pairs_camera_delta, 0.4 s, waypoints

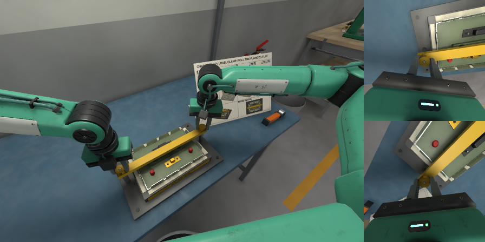R 83 21 582, 0 70 71, -100 -5 4, 29. L -193 149 453, -1 71 71, 97 -16 17, 28. Base. Head -10 45. Camera 1396, 0 -70 -71

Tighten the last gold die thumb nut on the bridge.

R: position x=+0 y=+0 z=+1 rotation rx=-0.1 ry=+38.5 rz=+38.8 grip=-29 | L: position x=+0 y=+0 z=+1 rotation rx=-0.2 ry=+39.3 rz=+38.9 grip=-28 | base forward=+0 left=+0 turn_left=+0.0 | head pan=+0.1 tilt=+0.0
